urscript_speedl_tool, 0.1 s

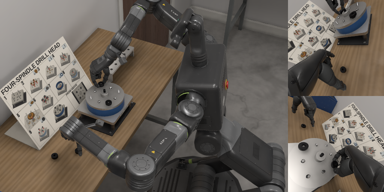R -194 1262 1425, 0 100 -1, -96 0 -29, 8, tips 4 30 124, 22 62 126, 6 45 70, -10 40 62, -22 40 56. L -273 1324 1138, 0 100 0, 32 0 -95, 72, tips 15 12 123, 15 -106 124, 6 -44 74, -10 -40 66, -21 -39 60. Camera 1391, 0 68 73, 100 0 0

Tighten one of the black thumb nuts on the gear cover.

speedl(in_tool([0.000, 0.000, 0.000, 0.00, 0.00, 0.00]), a=5) # right
rq_move(255) # right
set_thumb([0.000, 0.000, 0.000]) # right
set_index([0.000, 0.000, 0.000]) # right
set_middle([0.000, 0.000, 0.000]) # right
set_ring([0.000, 0.000, 0.000]) # right
set_little([0.000, 0.000, 0.000]) # right
speedl(in_tool([-0.001, 0.004, 0.000, 0.00, 0.00, 0.00]), a=5) # left
rq_move(64) # left
set_thumb([0.000, 0.000, 0.000]) # left
set_index([0.000, 0.000, 0.000]) # left
set_middle([0.000, 0.000, 0.000]) # left
set_ring([0.000, 0.000, 0.000]) # left
set_little([0.000, 0.000, 0.000]) # left
